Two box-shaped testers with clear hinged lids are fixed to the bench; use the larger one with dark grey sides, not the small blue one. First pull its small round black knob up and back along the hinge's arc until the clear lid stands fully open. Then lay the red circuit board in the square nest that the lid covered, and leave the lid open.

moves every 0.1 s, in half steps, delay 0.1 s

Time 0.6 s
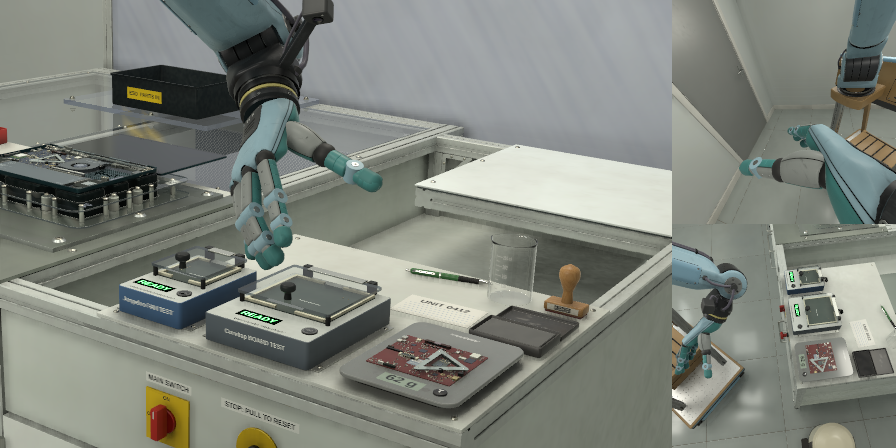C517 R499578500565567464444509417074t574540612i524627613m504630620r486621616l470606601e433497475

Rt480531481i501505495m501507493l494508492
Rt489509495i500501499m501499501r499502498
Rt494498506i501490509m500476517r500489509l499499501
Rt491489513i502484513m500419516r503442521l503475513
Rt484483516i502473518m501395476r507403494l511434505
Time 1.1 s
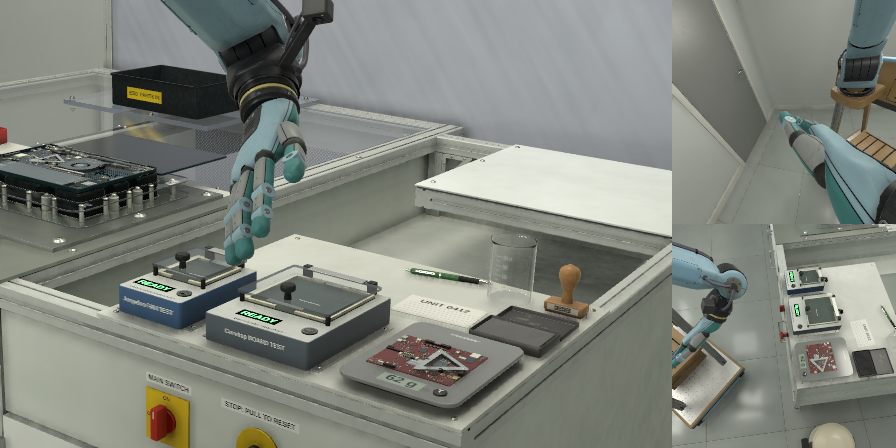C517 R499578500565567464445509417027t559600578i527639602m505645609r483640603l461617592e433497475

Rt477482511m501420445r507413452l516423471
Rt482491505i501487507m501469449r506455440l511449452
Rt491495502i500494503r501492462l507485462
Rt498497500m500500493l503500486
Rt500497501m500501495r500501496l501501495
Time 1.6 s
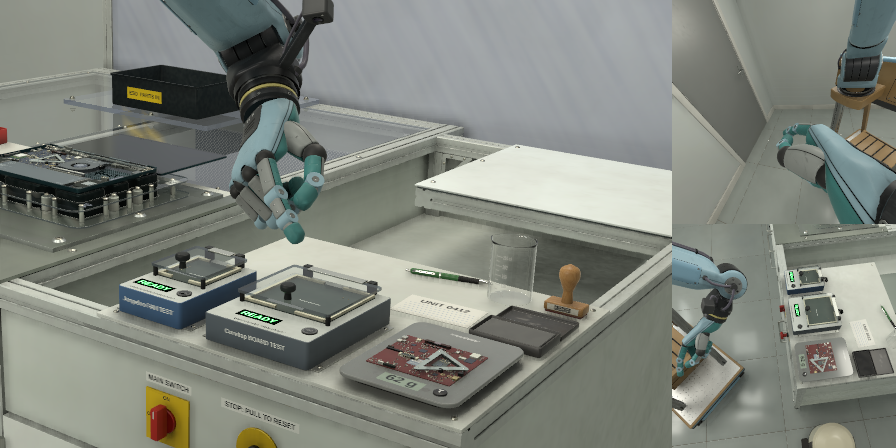C517 R499578500565567464445509417000t533581594i529612621m505539569r490537562l477537561e433497475

R496502504504502496500l500501496
R493506513512504490500t500498500r500500499l500501498
R488512527525510482500l500500499
R483518539537514475500
R479526552549522469500
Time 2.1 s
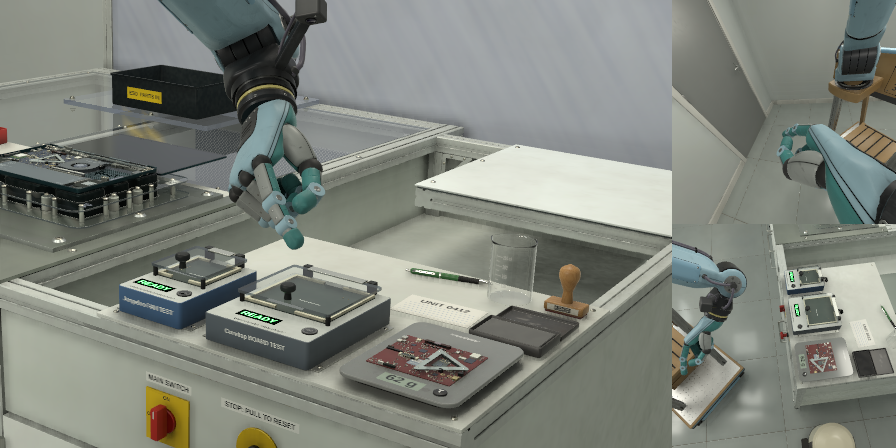C517 R498579502567566466443517419000t533578594i529610621m505540564r490538558l478538555e432497475

R476532560556528464500
R477534566563534466500
R475534567566538468500
R475534567566542471500
R475534567566546477500
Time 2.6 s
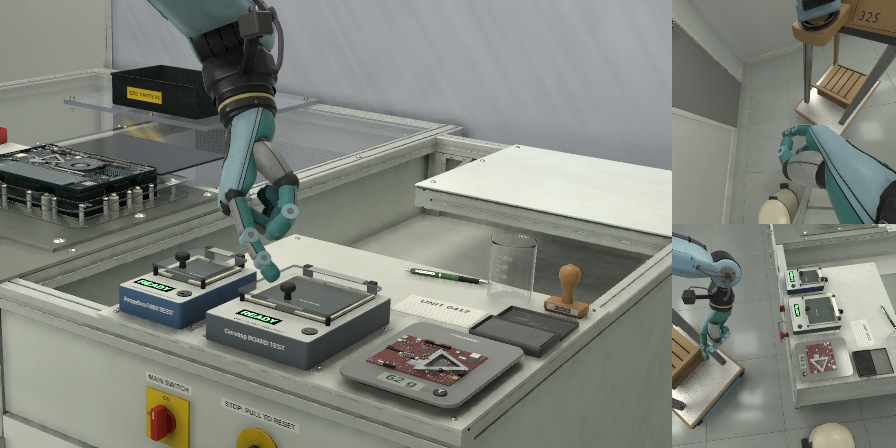C517 R494586515577559476438560449000t533578594i529610621m505540564r490538558l478537555e429495474

R478532567565548481500
R479532566566550485500
R481532564563552488500
R481532564563554494500
R482530563562554498500
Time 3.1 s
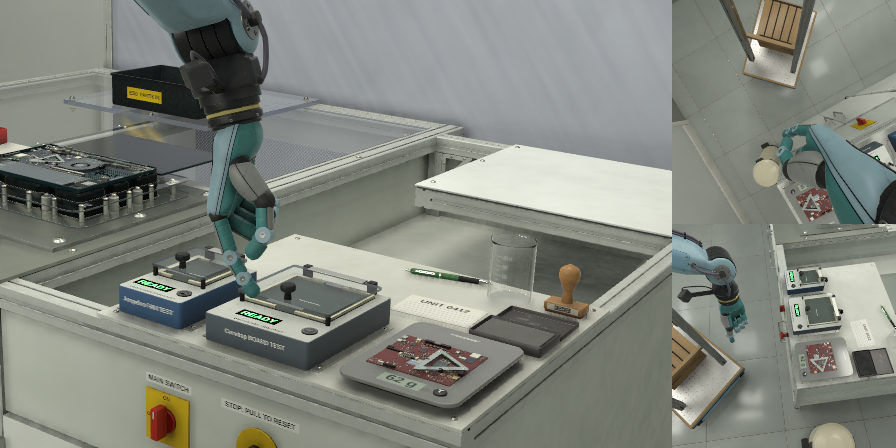C517 R490593530577559476441580507000t533578594i529610621m505540564r490538558l478537555e426494473

R483530561562554501500
R483530561561556502500
R483530559560556507500
R483530559560558510500
R485532557558556514500
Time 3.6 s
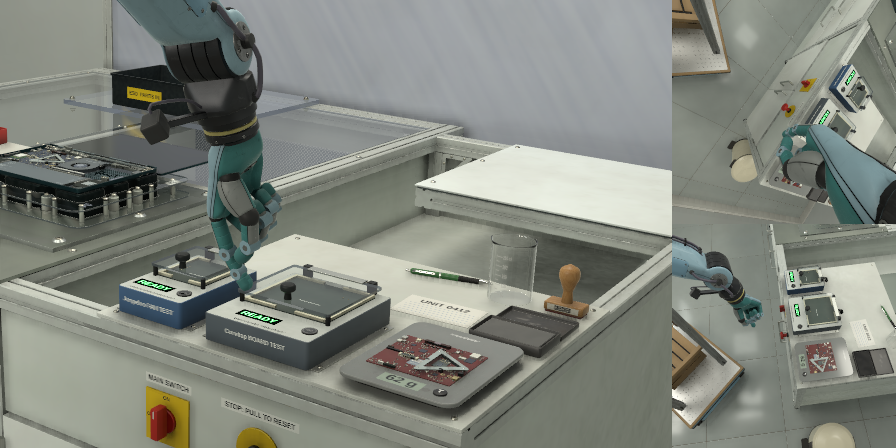C517 R485601544566571474456564563000t533578594i529610621m505540564r490538558l478537555e426494474

R485532557559556517500
R486532556559556517500
R486532556559556519500
R486536556559554522500
R486538556560552524500
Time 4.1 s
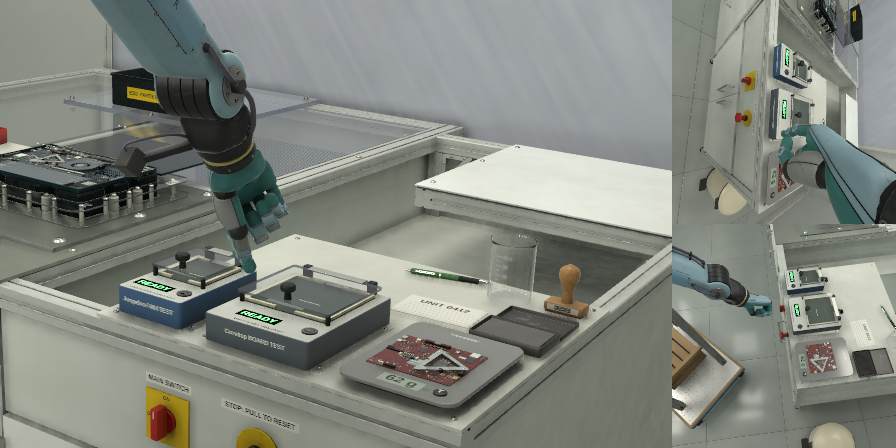C517 R481609557547587484487525596000t533578594i529610621m505540564r490538558l478537555e426495477

R485540554560552524500
R485542554562550525500
R482546554564546525500e575544516
R483548553564540522500e587556521
R483546553563534518500e584566530
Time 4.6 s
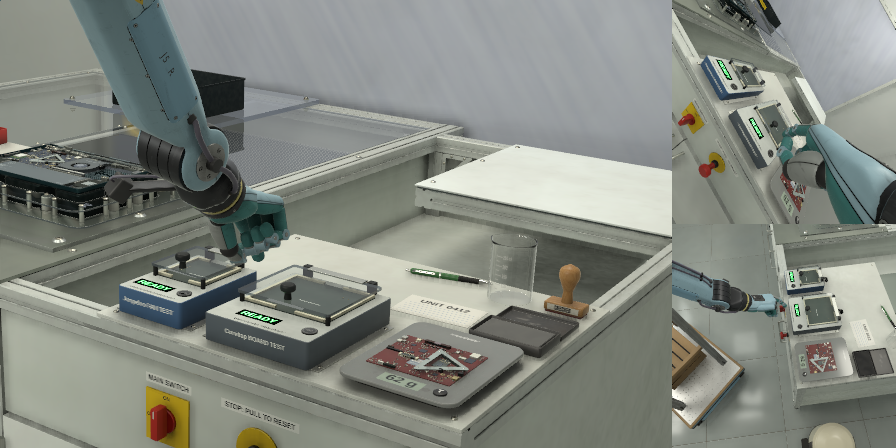C517 R478618571528595512524481595000t533578594i529610621m505540564r490538558l478537555e435501481

R483542544553524511500e570568536
R484534537541516506500
R489522523527508501500
R492510512
hold
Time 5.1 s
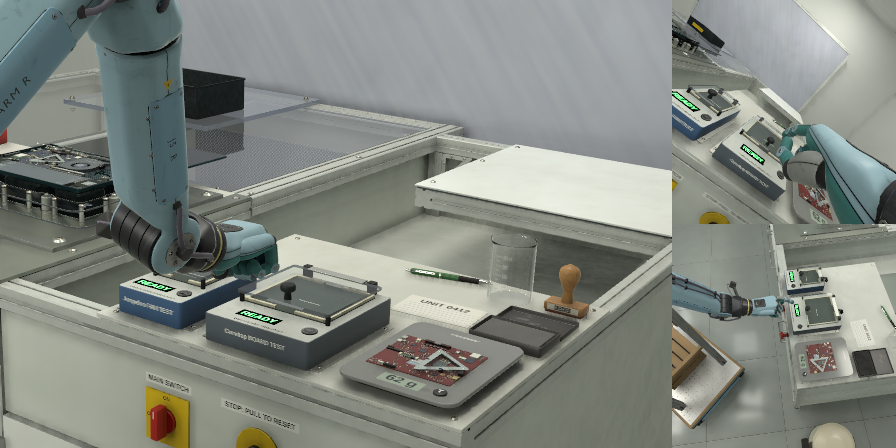C517 R474626582524588541543452576000t533578594i529610621m505540564r490538558l478537555e449514487

R497500500503500500500
hold
hold
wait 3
R497496497
hold
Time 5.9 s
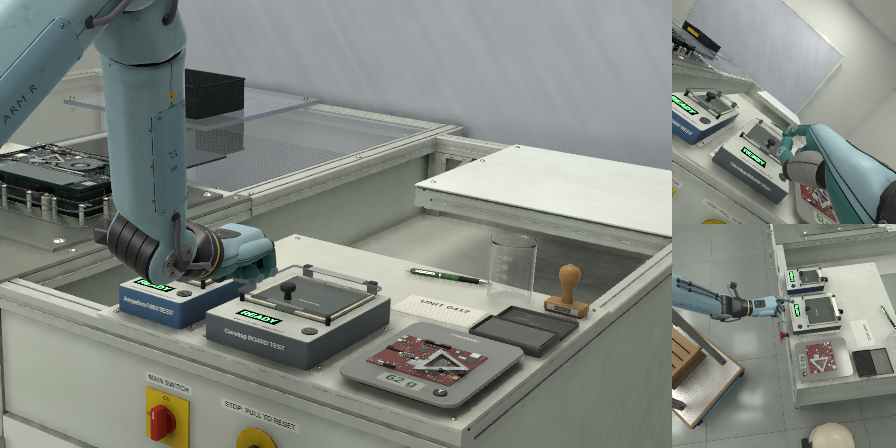C517 R474627582525587544543450575000t533578594i529610621m505540564r490538558l478537555e450515488

hold
hold
R502508504501500499500
R504520507506500497500
R509540514508500494500
R512552517513500493500
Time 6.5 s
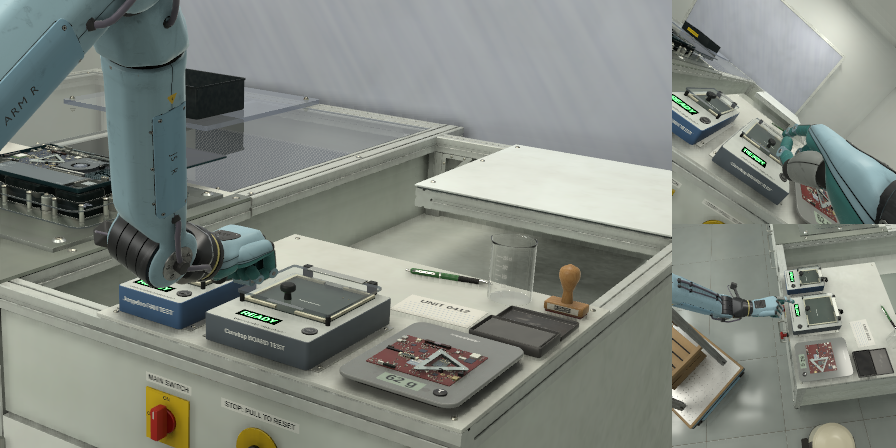C517 R474628583525586544543449574000t533578594i529610621m505540564r490538558l478537555e451517489

R515562522514500491500
R516566524517500491500
R515564525515500492500
R515556525514500491500
R513540524511500494500
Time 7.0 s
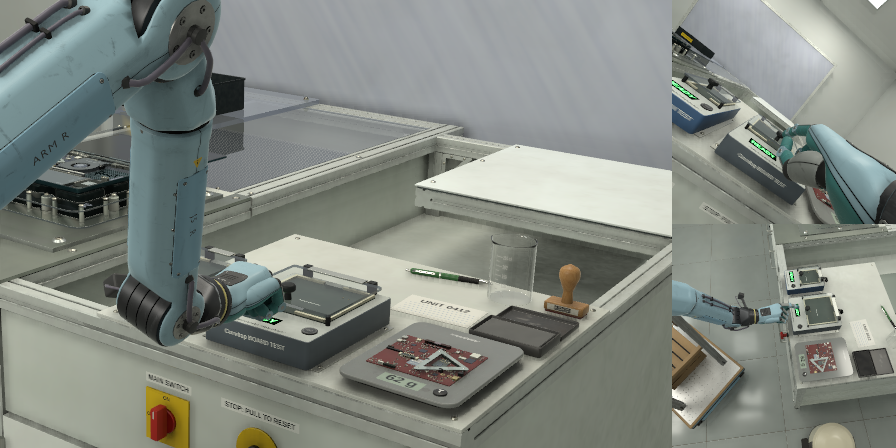C517 R478641588530580553540439569000t533578594i529610621m505540564r490538558l478537555e458532497

R513524521507500496500
R513510518
R512502517
R506498511501500499500
hold
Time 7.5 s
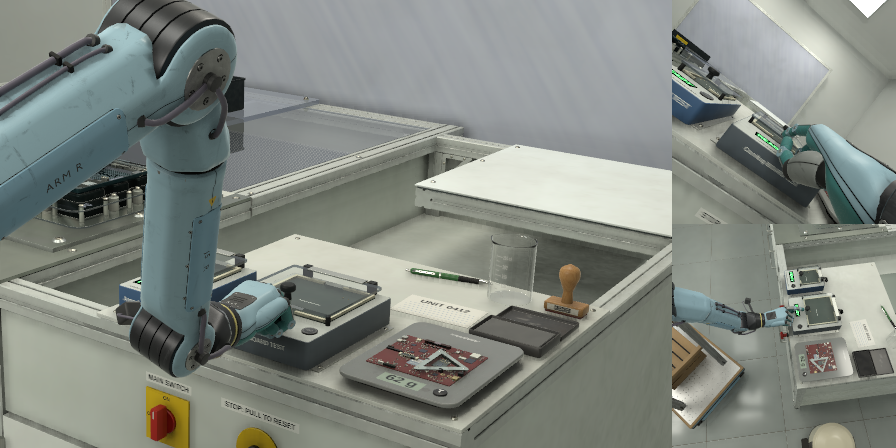C517 R481647593532576556538435566000t533578594i529610621m505540564r490538558l478537555e461541501

R500498500
hold
hold
R499484499497500503500
R499468499493500504500
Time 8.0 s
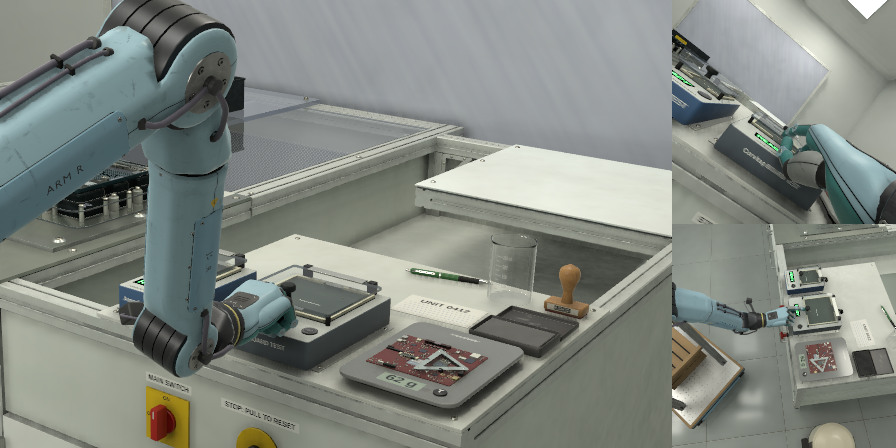C517 R482647594533576557538434566000t533578594i529610621m505540564r490538558l478537555e461542502

R500446503489500506500
R504430507485500508500
R509420514482500510500
R512414519481500512500i500504498
R518416525479500513500i500505498
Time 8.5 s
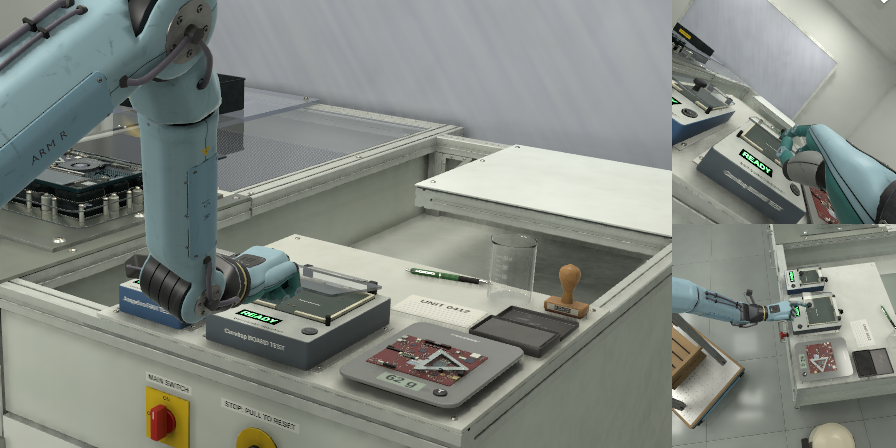C517 R483635595528583549541444572000t533578594i528606623m505540564r490538558l478537555e457531497

R521418531478500512500i501506498
R525422537478500512500
R527426542478500512500
R530432547479500513500i500504498
R534438551478500512500
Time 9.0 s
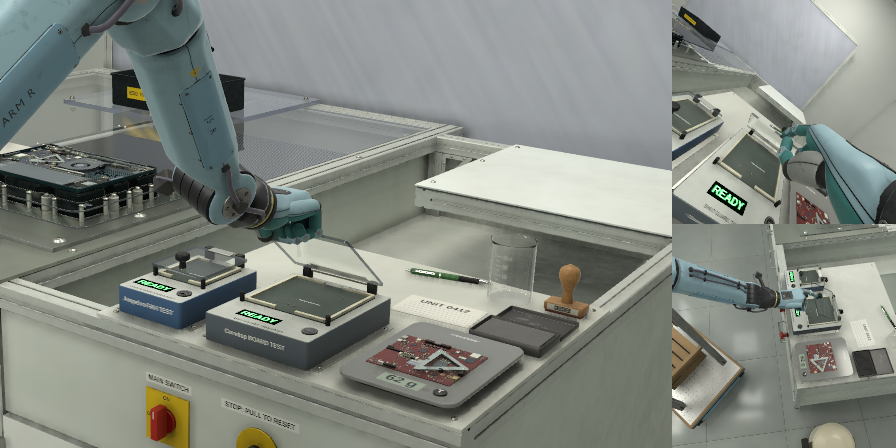C517 R488619602520592535546460580000t533578594i529610621m505540564r490538558l478537555e448519494

R537444557478500512500
R540450560478500512500i500502499
R542456564478500512500i500501500
R543464565476500513500i500501500
R542472567478500512500
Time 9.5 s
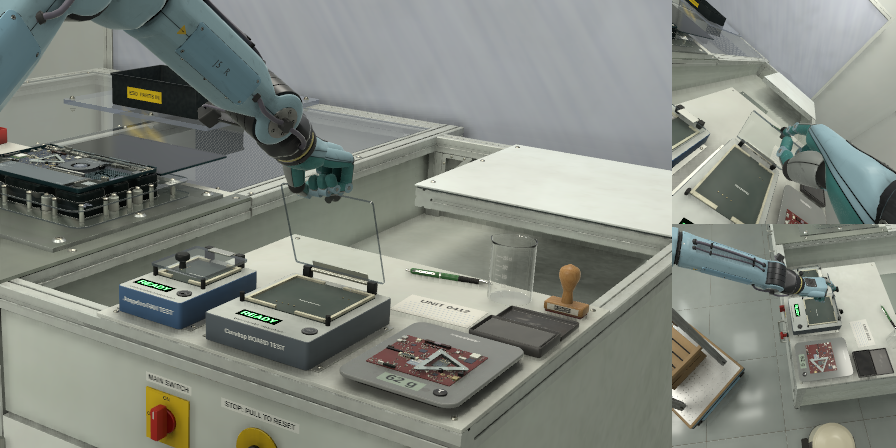C517 R496608614511598520548478585000t533578594i529613620m505540564r490538558l478537555e434522505

R539482564478502512500i499499501
R533490553480502509500i499498501
R527494542485500508500i500497501
R519498529490500505500
R516502521494500503500i501497501
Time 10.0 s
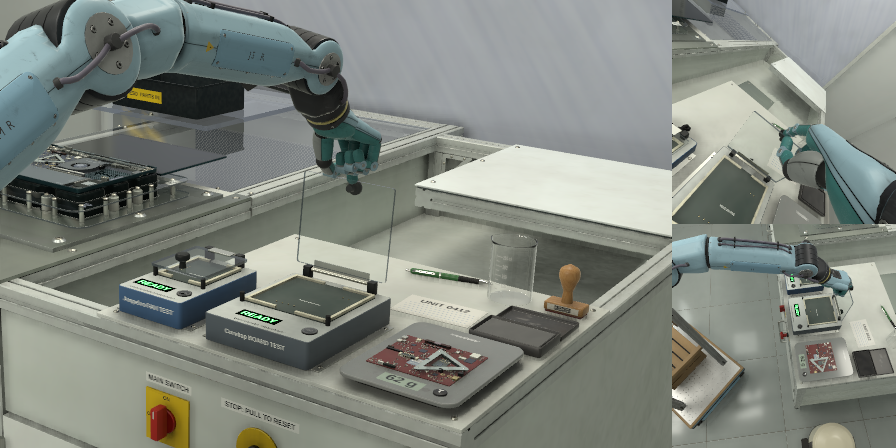C517 R504605626503600505549494587000t533578594i528611621m505540564r490538558l478537555e436545519

R509504511497500503500
R504500504
R500488497
R500472494501502499500
R501458482507504496500i502500500
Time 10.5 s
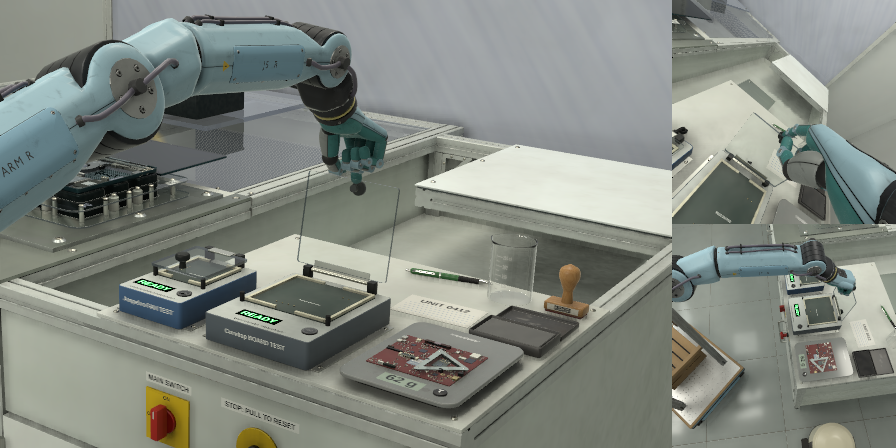C517 R505605629502600503550496587000t533578594i528609622m505540564r490538558l478537555e442556521

R502450466514510491500i501500500
R500460450518514490500i500501500
R497474439521518487500
R498486441519516485500
R498492449515514487500
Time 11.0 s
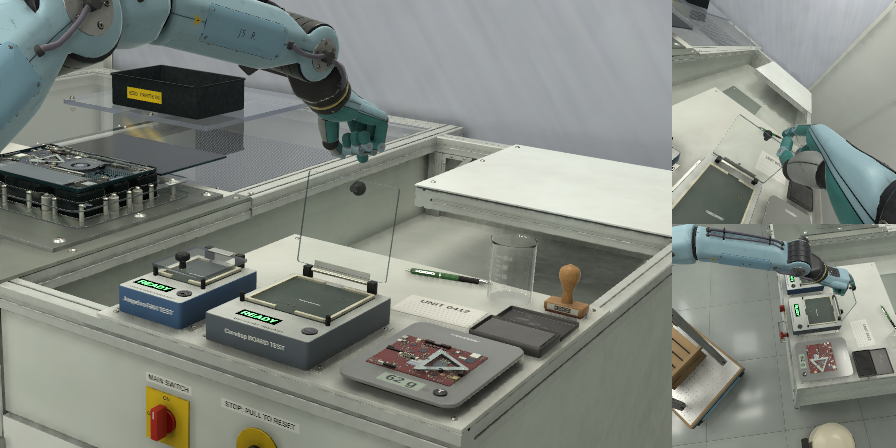C517 R506597621509599514556483581000t533578594i529610621m505540564r490538558l478537555e432535516

R498496468510508493500
hold
hold
hold
hold
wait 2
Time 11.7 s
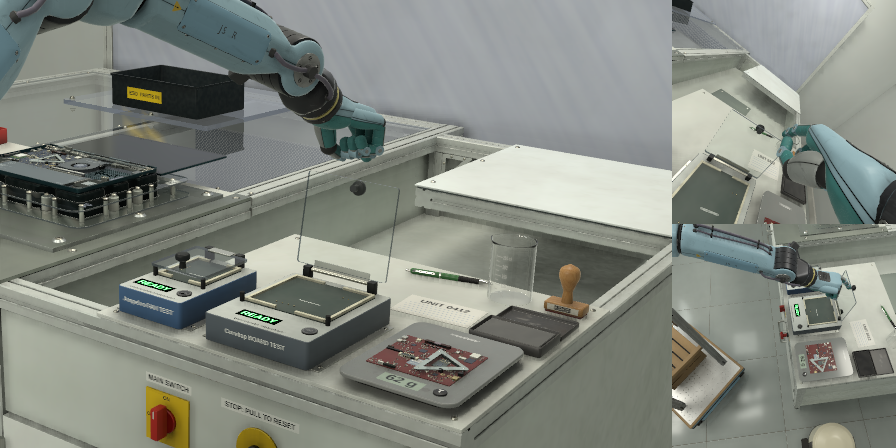C517 R506597616514597519559476577000t533578594i529610622m505540564r490538558l478537555e427526512

R498496496
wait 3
R499496499t499500501i499500500
Rt499491511i497499501m500500501
Rt495464528i492498501m500501504r500500502
Rt490435530i491496502m501502507r500501503l501500501
Rt487425518i492496502m501501506r500502506l501501503
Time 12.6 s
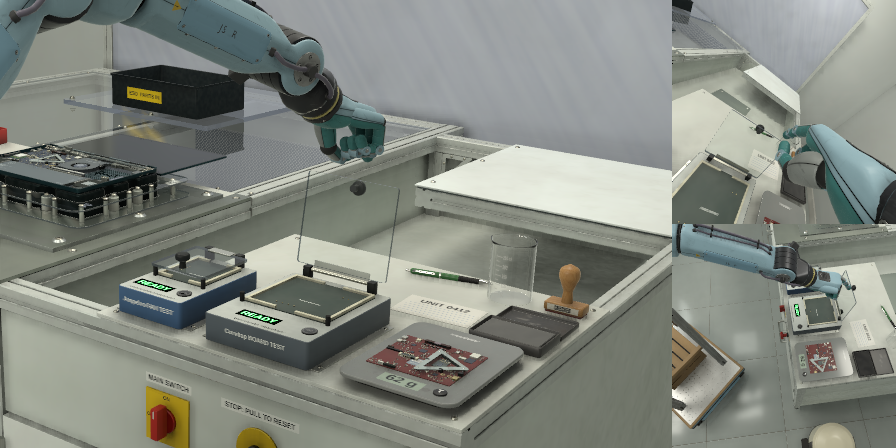C517 R506596616514597519559476577000t532567607i526610622m505541565r490538559l478537555e427526511

Rt487445503i494497501m501501505
Rt491470496i496498500m500502504
Rt495487497l500500501
Rr500501502l501500501
hold
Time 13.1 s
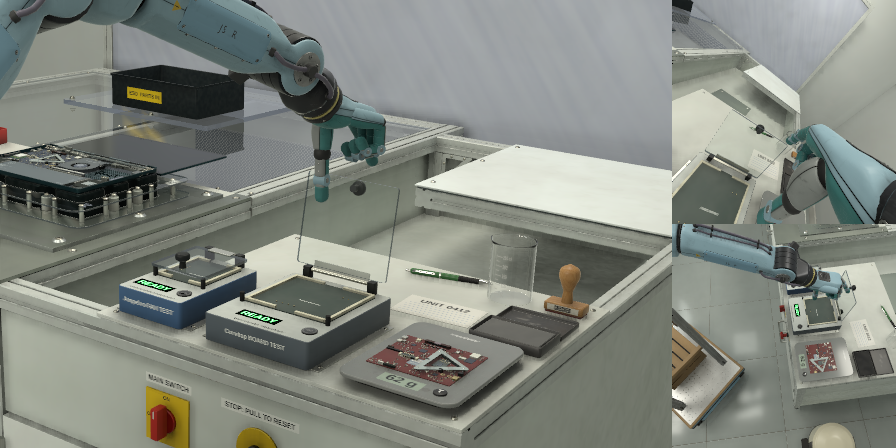C517 R506596616514597519559476577069t516490624i516605624m506543574r490540565l478538558e427526511

R500500494500504500500t500507501i500491502l500501501
R507506487503512503500t500510501i499487502l500501501
R515516478507522504500t500512501i499485499
R526528467512534508500t500510499i500488492
R534538455513544510500t500510494i500490487
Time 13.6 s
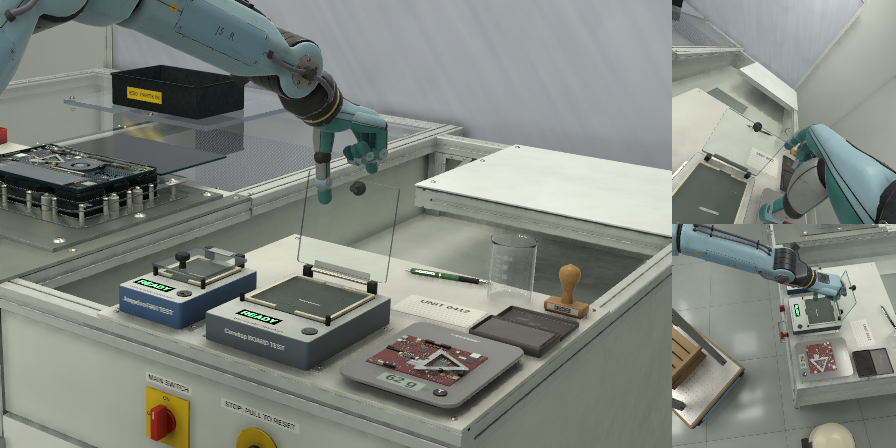C517 R507598615514597520564476573055t515498624i515592625m506544574r490541566l479539560e426526512

R540546449516552512500t500511487i501491485
R541548445517558514500t501511484i501491490
R544550442517560514500t501509488i502491495
R544550442517560514500t501509494i502490499
R545550443517560514500t500510498i501489500
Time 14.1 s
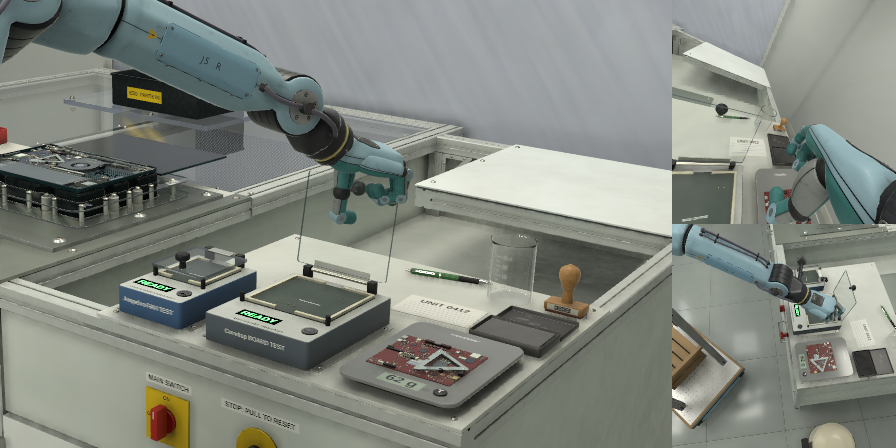C517 R516608605514596526588476540029t516515609i516575608m506544574r490541566l479539560e417533519

R544552445517560514500t501511499i500495500
R542554446517560514500t501509499i500495500
R538558448517560511500t501506500
R537562449516560512500t500496500i501496499r500500499e487610537
R533566454517560514500t499495500i500499500
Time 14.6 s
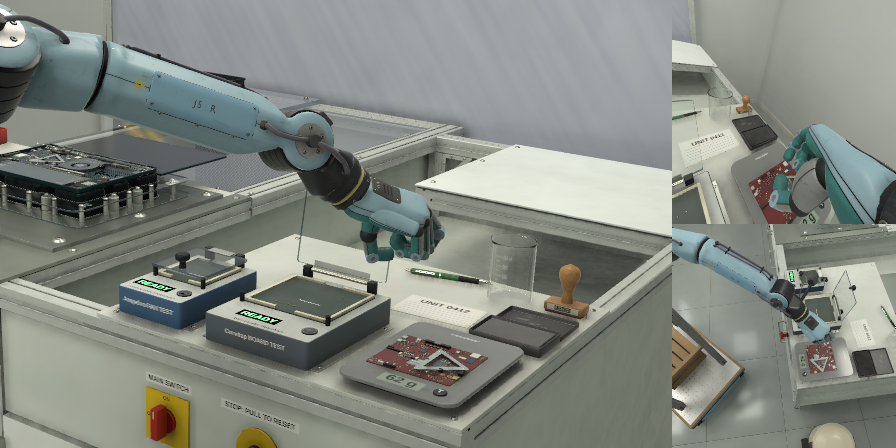C517 R526620593517593532599484495010t517529606i518565608m506544574r490541566l479539560e410551529

R533572457517560514500t500499500
R529574461517556514500t501503500
R525574468516552512500t501504500
R518566475513544510500t500504498i501496498m500500499
R509558484510534507500t500501500i500499500m500500501
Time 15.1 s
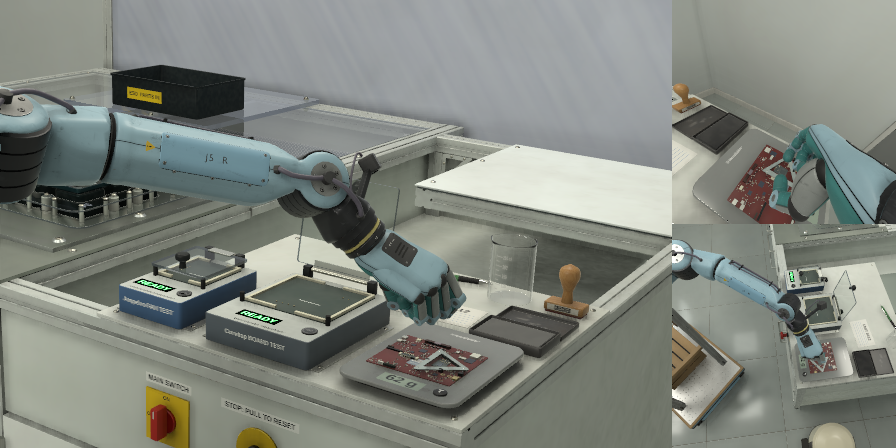C517 R533635585522591536588498452010t518528606i518564608m506544574r490540566l479539560e412572534

R504542490507524504500t500501500i500499500m500500501
R501524493504514504500i500502501m500500501
Ri500501500
hold
hold
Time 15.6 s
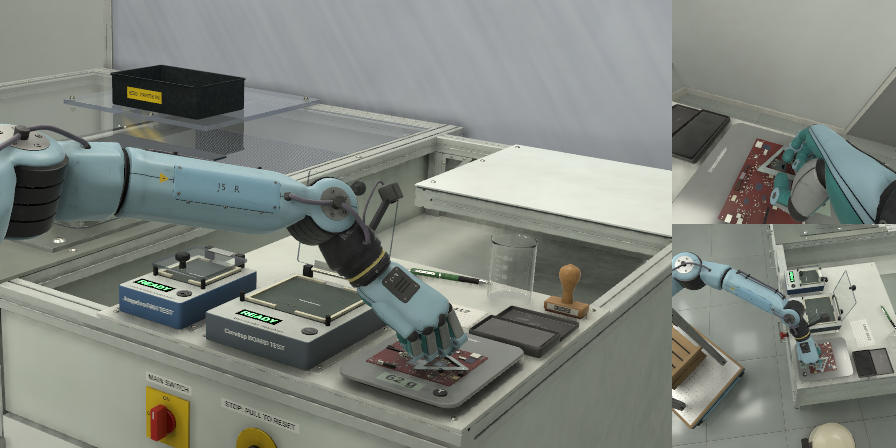C517 R534644583525590536578504437008t518530606i518563608m506544575r490540566l479539560e416580534

hold
R500500500
R499506501
R499510501
R500512500
R500510500
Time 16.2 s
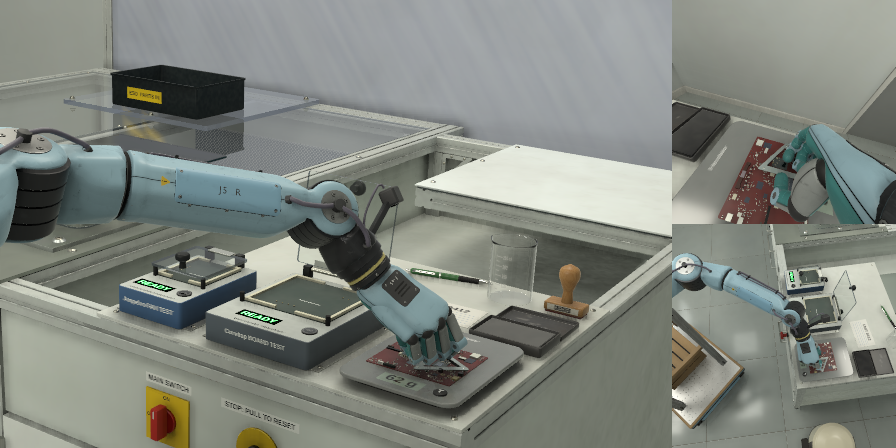C517 R534646583525590536578504437008t518530606i518563607m506544575r490540566l479539560e416581534

R499510499
R499510499
R499508499
R499508499
R499506499
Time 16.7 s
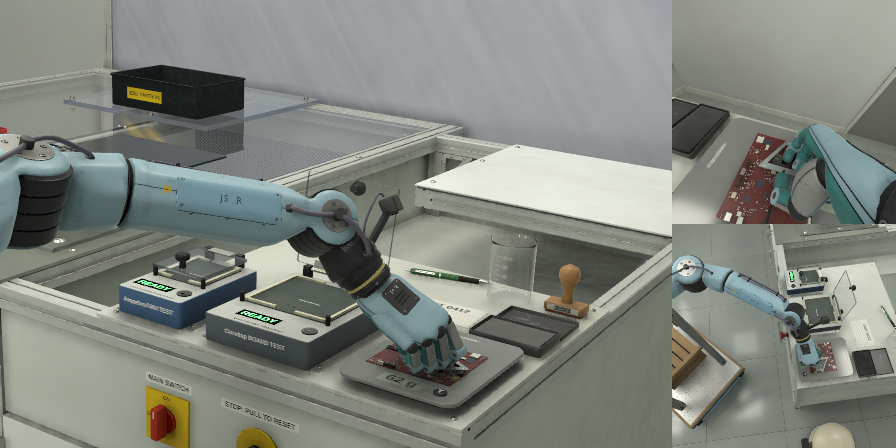C517 R534649583525590536578504437008t518530606i518563607m506544575r490540566l479539560e417583534

R499506499
R499506499
R499498499
Ri499501501
hold
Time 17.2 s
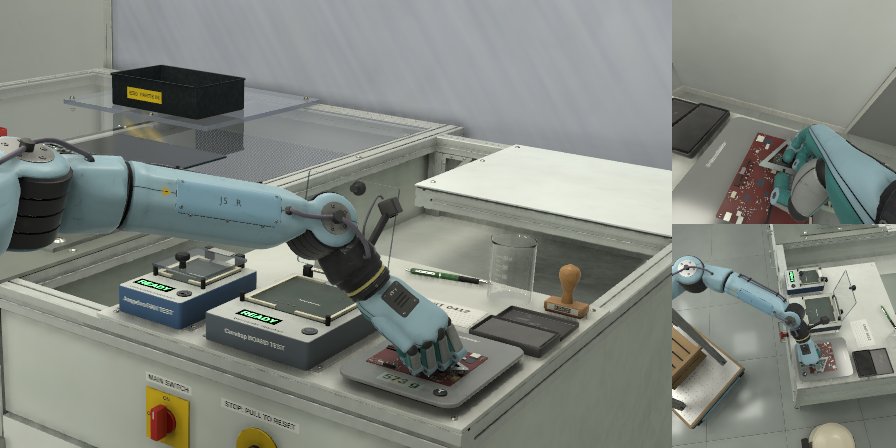C517 R534649583525590536578503437008t518530606i518563607m506544575r490540566l479539560e417584534

hold
hold
hold
Rt500501500i500499500
Rt500504500i501496500
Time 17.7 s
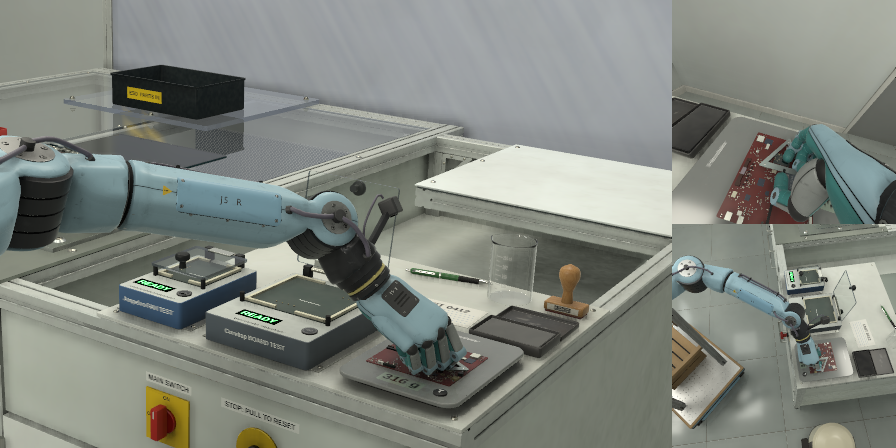C517 R534649583525590536578504438008t518530606i518563608m506544575r490540566l479539560e417583534

Rt500505500i501495500
hold
R499498499t500501500i500495500
Rt500497500i500495500
Ri500495500
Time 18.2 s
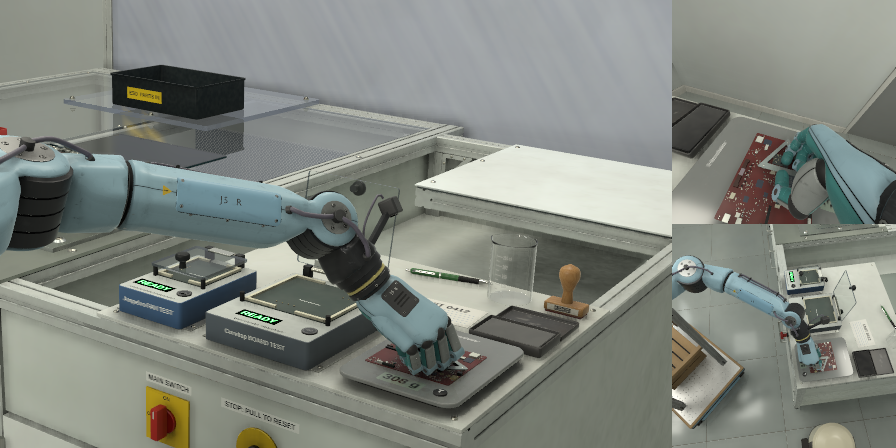C517 R534649583525590536578504437001t518534606i519557608m506544575r490540566l479539560e417583534

Ri501495500
R499500499t500501500i500499500
Rt500505498i500498498m500500498r500500499l500500499
Rt501508497i501496497m500500497r500500497l501500497
Rm500500497
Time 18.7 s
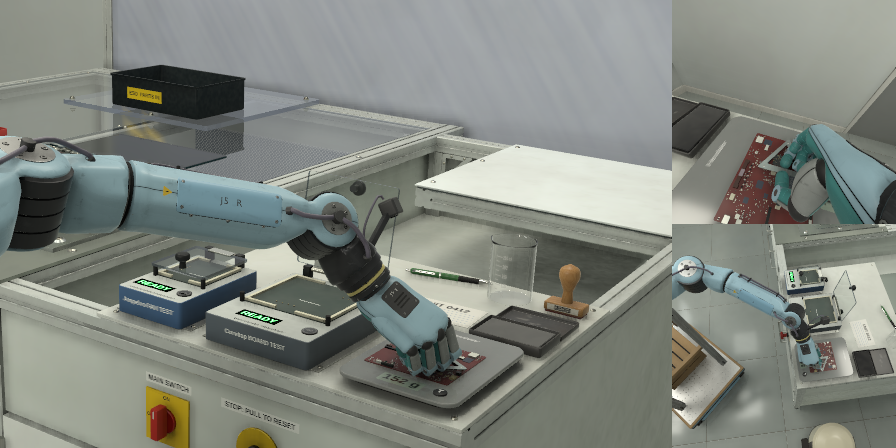C517 R534650583525590536578504437000t518534606i519553607m506544574r490540565l479539559e417583534

Rt500503499i500497499m500500497r500500497l501501497
R500500500t500502499m500500497r500500497l500500498
Rm500500497l500500498
Rm500500497r500501498l500501498
R500500497t500503498i501496497m500500497r500501498l500501498
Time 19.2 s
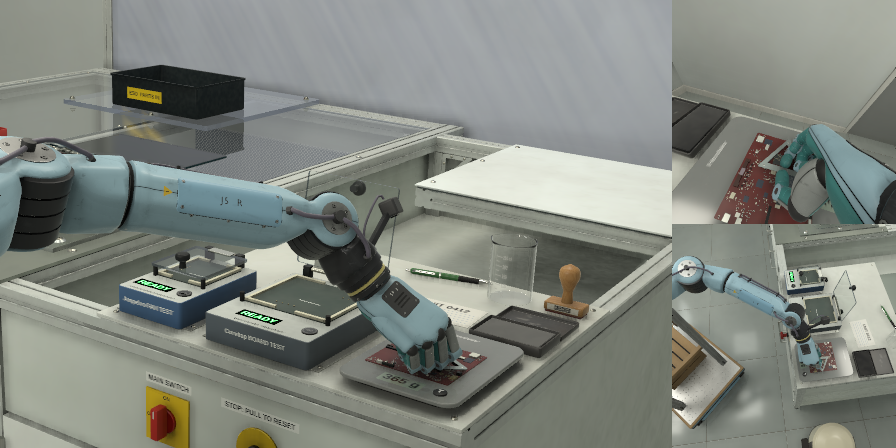C517 R534649584525590536578504437000t518534606i519554608m506544569r490540561l479540555e417584534

Rt500504498i501495497m500500497r500501498l500501498
Rm500500497r500501498l500501498
Rt500505497r500501498
Ri501494497m500501498r499501498l500501498
Rm500501498
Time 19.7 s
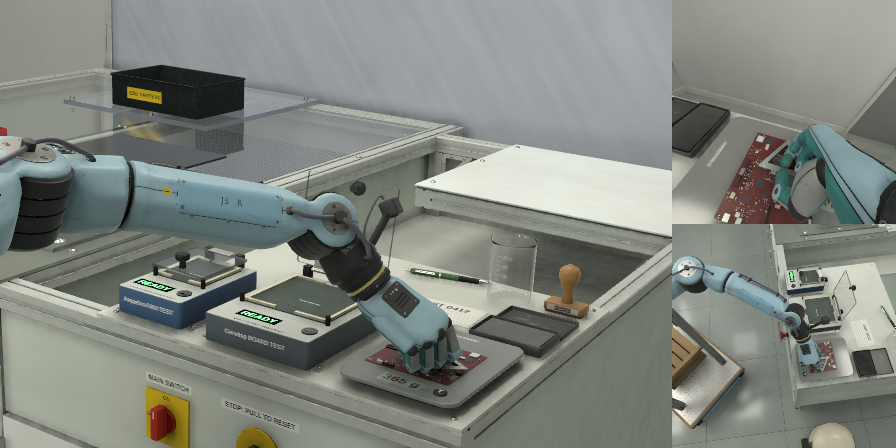C517 R534650584525590536578504438000t518534606i519554608m507544565r490542558l478541552e417584534

Rr499501499
hold
R499496499
R499490499
R499482499t500504498i501495497
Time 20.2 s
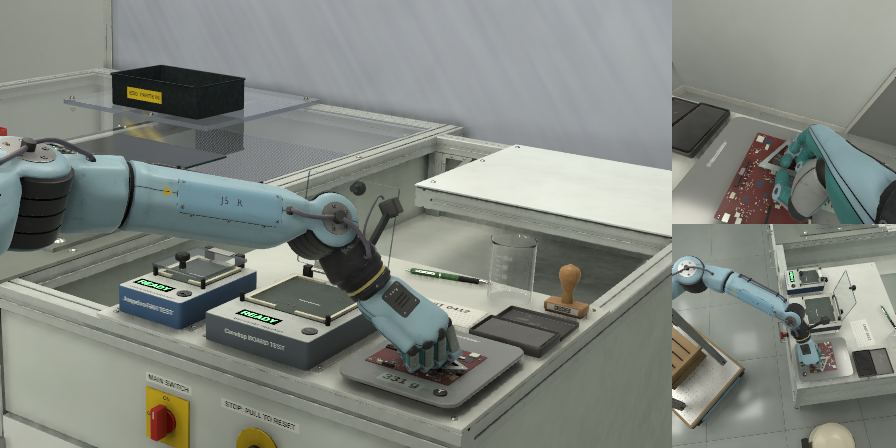C517 R534649584525590536578504437000t518534606i519554608m507545563r489543556l478542551e417584534

R499464499t500502499i501497498
R499448499m500500501r500500501l501499501
R489430506m500500502r500499502l501499502
R478420518500498500500m500499503
R457432537
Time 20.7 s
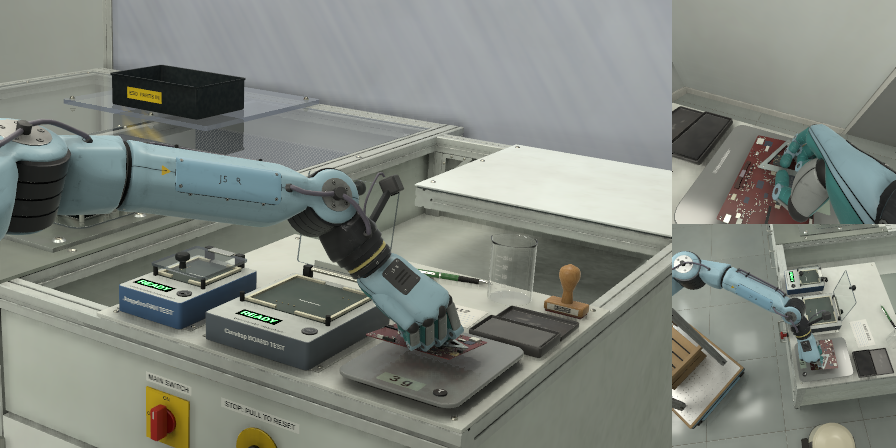C517 R534641584525590536578504437000t518534607i519554608m507545564r490542558l479541552e416579534

R438456554t500503498i500496498m500500501
R424480566500498500500t500504498i500496497m500501499r500501499
R420492570i501495497m500501498r500501498l500500499
R419496572500496500500t500505497i501494496l500501499e465520505
R419496572m500500498l500501499e469526504
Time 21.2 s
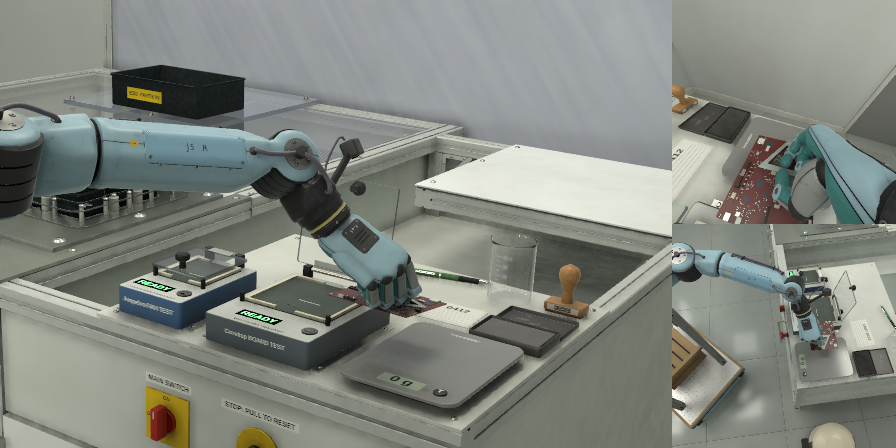C517 R520633597524590536579504439000t517534607i519554608m507545564r490543557l478541552e410576534

R419496572t501507497i502493496e473520505
R419498572500498500500l500500499e484520502
R421500569
R426502564500498500500
R443510548t500506497i499495497r500501499
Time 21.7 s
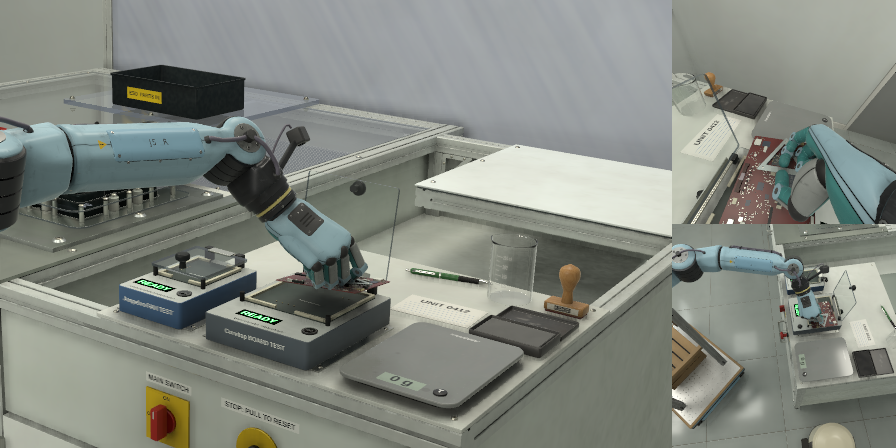C517 R502634613524590537580503440000t518534607i521553608m507545563r490543556l478542551e405580535

R461518532t500504498i498496498
R481518515501498501500m500500501r500500501l501500501
R492510506t501505497i500495497r500500501
Rt501506496
Rt501507496i501494496r500500499
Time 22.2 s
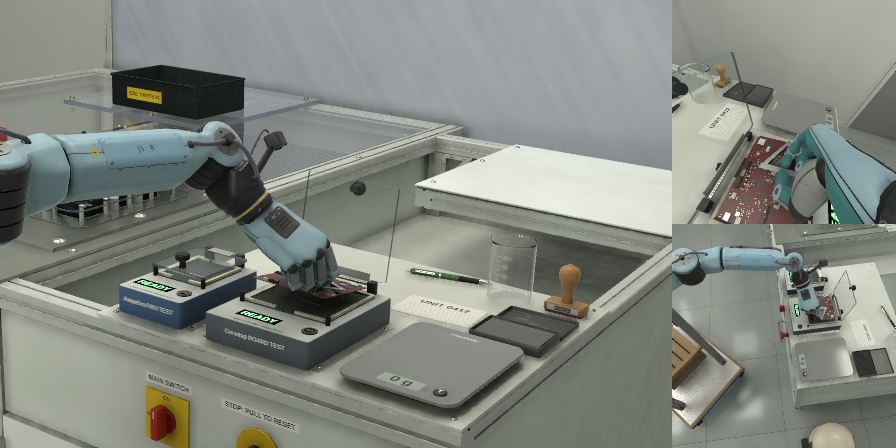C517 R496637619523590537580504441000t517534607i519553608m507545563r490543557l478542551e406584535

Rm500500499l500500499
hold
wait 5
R500500497
R501502496
R501504496501498499500
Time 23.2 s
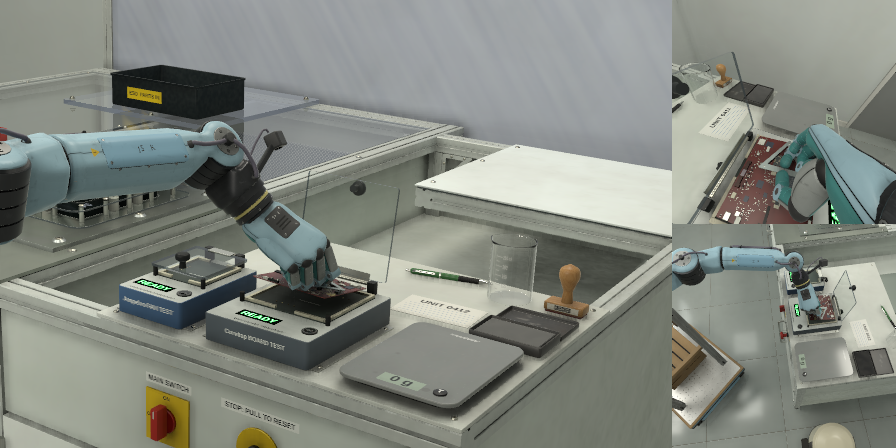C517 R496637619523590537581504441000t517534607i519553608m507545563r490543556l478542551e406584535

R501504496
R497508497
R500510497500500500500
R499510499
R500510497
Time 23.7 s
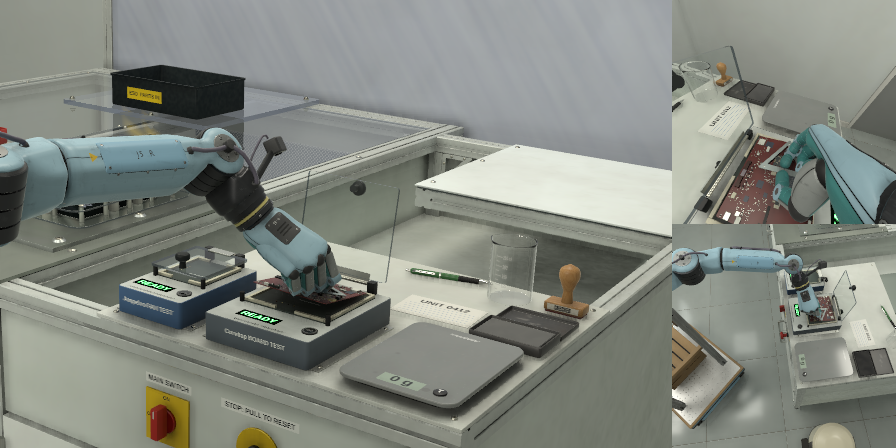C517 R496639619523590538581504442000t517534607i519553608m507545563r490543556l478542551e405585535

R498508496
R498508496
R499506499
R499506499
hold
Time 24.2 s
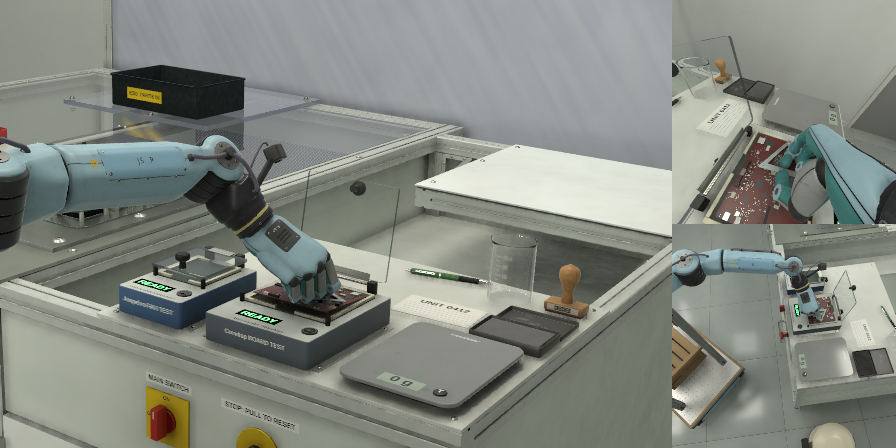C517 R496642619523590538581504442000t517534607i519553608m507545563r490543556l478542551e406586535

hold
hold
Ri501495497
R500494497t501503499i501498499
R500492497t500499500i500501500
R500490497
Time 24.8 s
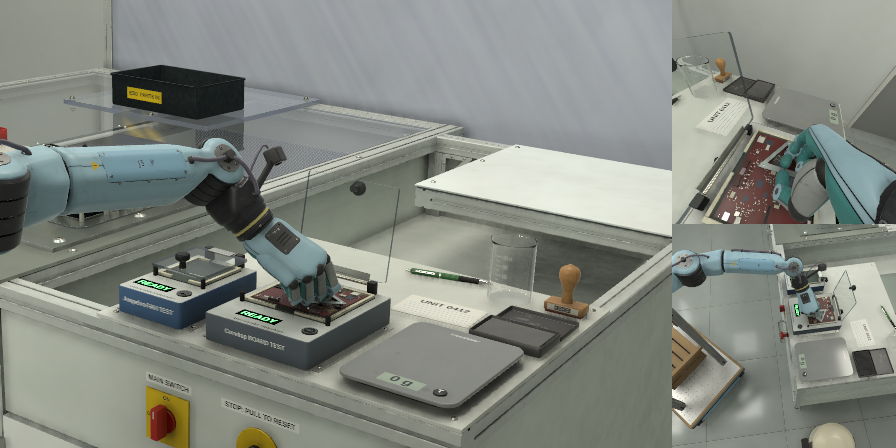C517 R496642619523590538581504442000t517534607i519553608m507545563r490543556l478542551e406586535

R497486497t500499500
R497480497t500497500i499506500m500499504r500499502l500499501
R497468497t500494500i499509500m500499506r500499504l501498505
R498456496t500494501i499509500m500500506l500499504
R494436492t500497500m500500506r500498506l500500504
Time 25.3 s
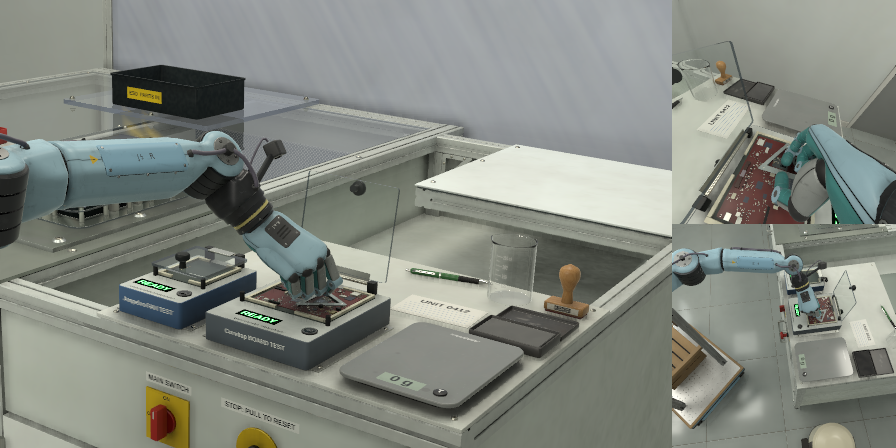C517 R496639619523590538581504442005t517531607i518559608m507544566r490542558l478540552e405585535

R490422482t500500499m500500506r500499505l500499504
R478416462t500502499r500499505l501499504e436444501
R469422443r500500502l501499503e406444494
R457436426r500500502e389442489
R452448417r500500501
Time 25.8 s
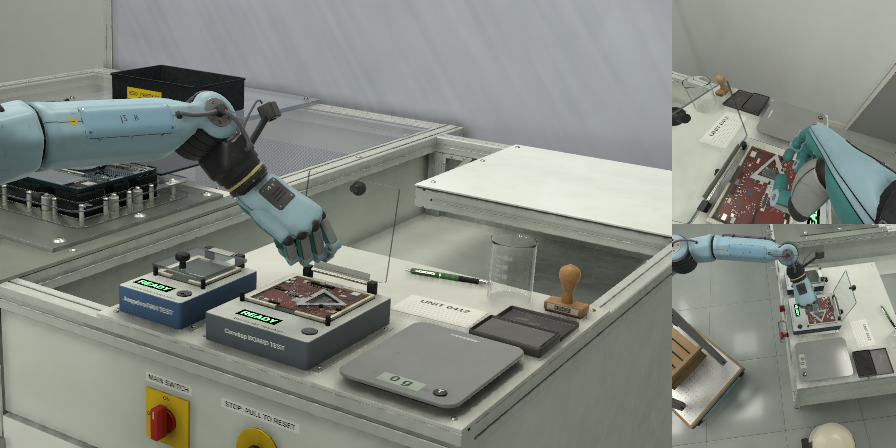C517 R493624614523590538581504442010t517529606i518564608m507544574r490540565l479539559e395574535

R454462418
R458468425
R467476442
R476482458
R487490476
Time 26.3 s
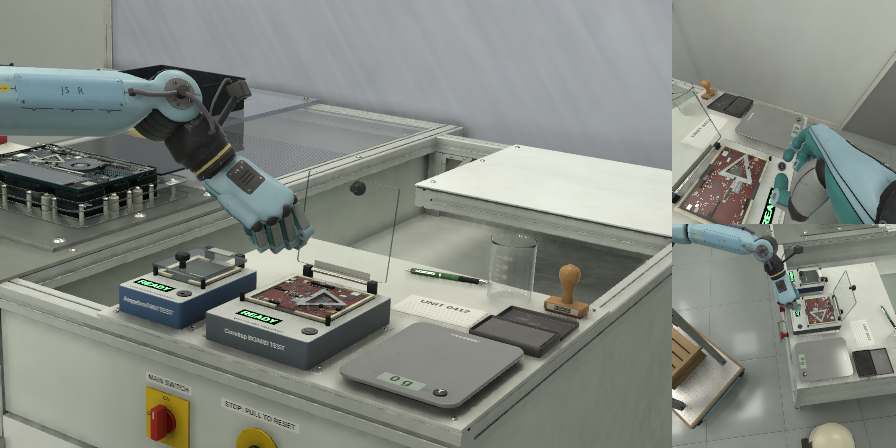C517 R484616597523590538581504442009t517530606i518564608m507544574r490540566l479539559e375563531

hold
hold
hold
hold
hold
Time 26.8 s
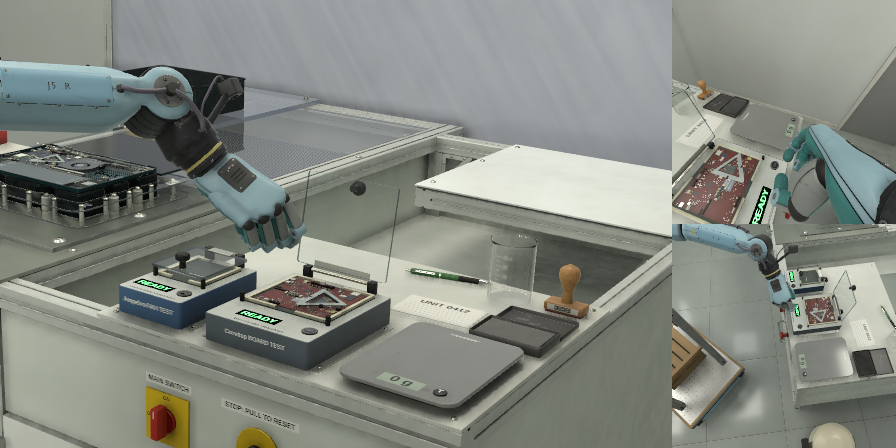C517 R482615595523590538581504442009t517530606i518564608m507544574r490540566l479539559e372561530

hold
hold
hold
hold
hold
